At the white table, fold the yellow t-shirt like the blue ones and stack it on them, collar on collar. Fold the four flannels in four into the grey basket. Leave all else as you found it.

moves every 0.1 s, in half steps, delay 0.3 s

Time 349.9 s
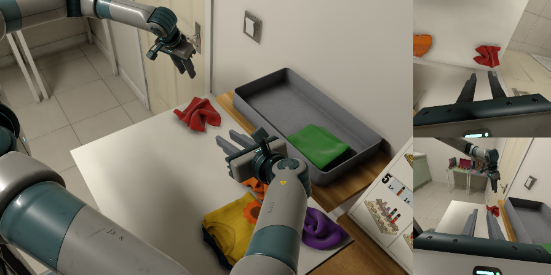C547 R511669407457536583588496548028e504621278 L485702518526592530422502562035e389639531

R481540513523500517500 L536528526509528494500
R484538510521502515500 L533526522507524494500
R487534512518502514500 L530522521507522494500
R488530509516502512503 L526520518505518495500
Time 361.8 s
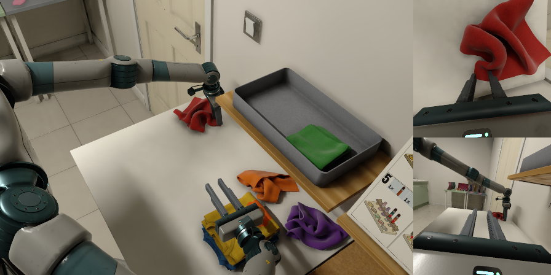C547 R505723411453503588589500547030e503680284 L512778535515599505463501593039e427687500

hold
hold
L491496498
hold
L491496498
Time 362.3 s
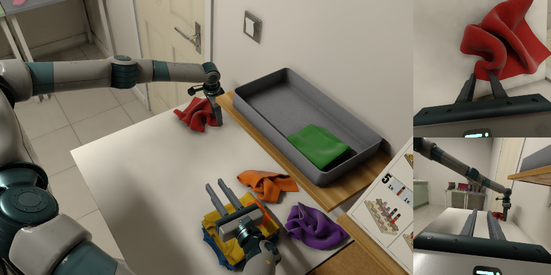C547 R505723411453503588589500547030e503680284 L512778535515599505463500593039e426687500

hold
hold
hold
L495498497
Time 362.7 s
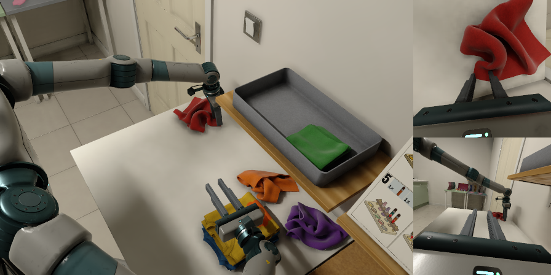C547 R505723411453503588588500547030e503680284 L512778535514599505463500593039e426687501

L495500497
L495502497
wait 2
L496500499
hold
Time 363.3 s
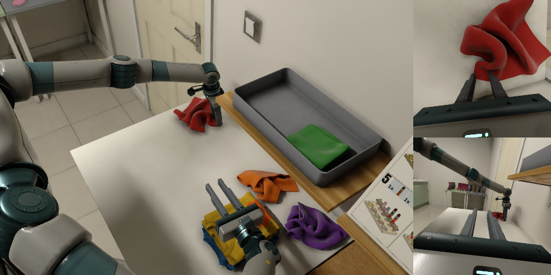C547 R505723411453503588589500547030e503680284 L512778535515599505463500593039e426687501

L496502499500498500493
hold
hold
L493500498
